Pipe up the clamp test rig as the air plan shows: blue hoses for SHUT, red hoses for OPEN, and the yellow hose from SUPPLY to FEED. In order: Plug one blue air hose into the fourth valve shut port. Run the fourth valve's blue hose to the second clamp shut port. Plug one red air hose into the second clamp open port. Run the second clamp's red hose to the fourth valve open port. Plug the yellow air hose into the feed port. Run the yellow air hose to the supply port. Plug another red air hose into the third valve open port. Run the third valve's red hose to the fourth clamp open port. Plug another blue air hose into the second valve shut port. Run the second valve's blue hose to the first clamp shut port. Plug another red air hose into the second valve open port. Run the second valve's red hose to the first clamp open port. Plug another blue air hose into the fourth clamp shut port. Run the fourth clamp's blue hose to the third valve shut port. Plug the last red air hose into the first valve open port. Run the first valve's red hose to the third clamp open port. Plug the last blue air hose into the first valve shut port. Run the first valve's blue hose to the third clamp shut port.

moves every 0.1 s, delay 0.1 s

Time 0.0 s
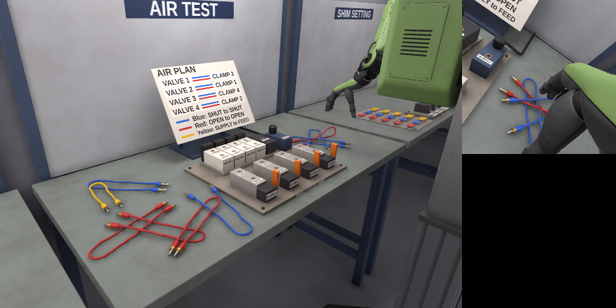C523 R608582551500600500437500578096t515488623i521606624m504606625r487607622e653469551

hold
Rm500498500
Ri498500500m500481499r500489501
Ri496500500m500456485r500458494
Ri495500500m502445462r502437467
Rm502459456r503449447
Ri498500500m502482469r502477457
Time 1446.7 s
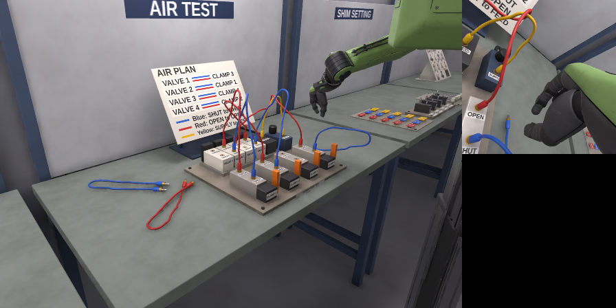C523 R583576528525595520468489594001t519532625i521563625m506533591r487565622e648506506

R506504513503514506500
R506505512503514506500
R506506511502514506500
R506507510502514506500
R506508510502514506500
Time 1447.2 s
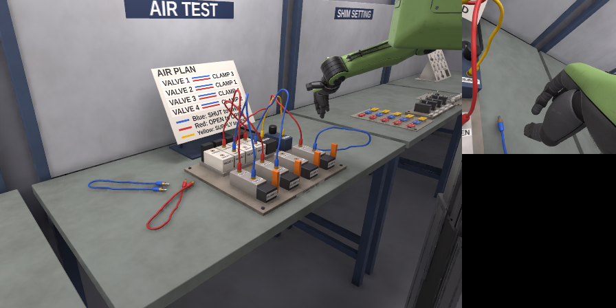C523 R586579535519596518496482598001t519532625i521563625m506533591r487565622e648510504

R506509509502514507500
R506510509502514507500
R505511508502514507500
R505512508502514507500
R505512507502514507500
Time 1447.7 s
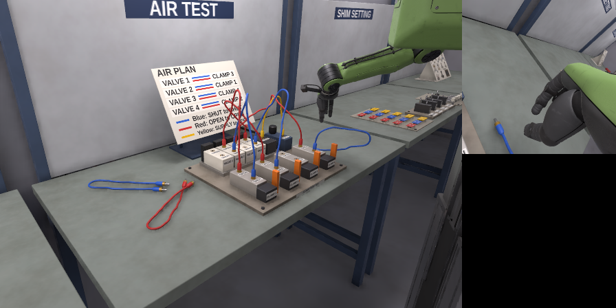C523 R588585540511598517525480595001t519532625i521563625m506533591r487565622e647516501

R505513506502513506500
R505514506501513506500
R505514506502514506500
R506515505502514507500
R506516505502514507500
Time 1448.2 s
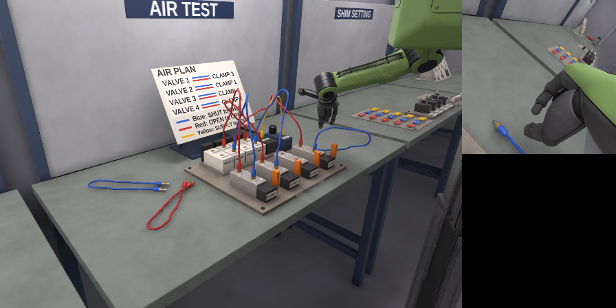C523 R591593543504598518551482584001t519532625i521563625m506533591r487565622e644523497

R505516505502514506500
R504516505502514506500
R504516505502514506500
R504516504502513506500
R504515503502512505500
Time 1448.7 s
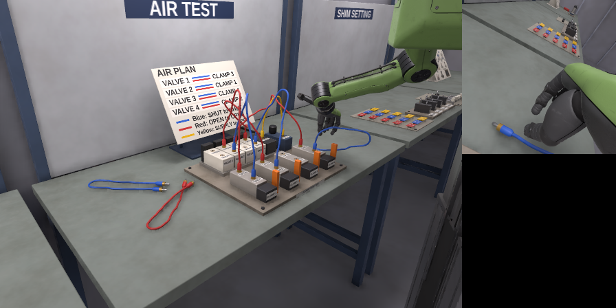C523 R593602546497598522573487567001t519532625i521563625m506533591r487565622e639530493

R504513503502511505500
R503510503502509504500
R502509501501507503500
R502508501501506503500
R502507501501505502500
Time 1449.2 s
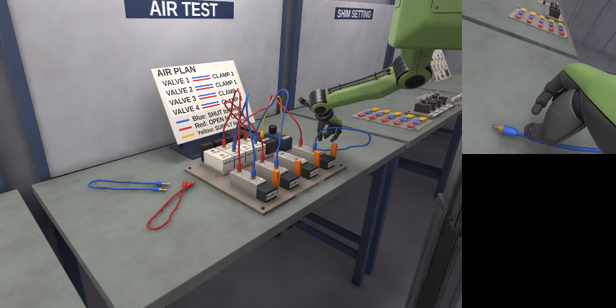C523 R594609548494596526585491553001t519532625i521563625m506533591r487565622e635534490

R501504501501503501500
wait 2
R500500499500500500500
hold
R500501500
R499503501
R498505501499500501500
